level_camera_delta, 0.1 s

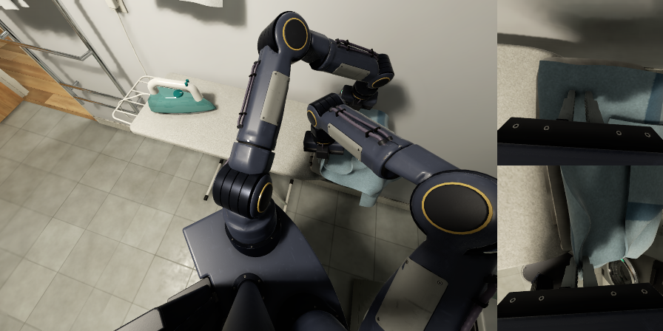R 247 593 314, 27 96 -9, 91 -29 -29, 8. L 379 612 535, 8 98 20, 95 -1 -31, 16. Camera 1585, 0 90 44, 100 0 0

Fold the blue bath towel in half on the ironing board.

R484498507498500492498 L473503508500500501501
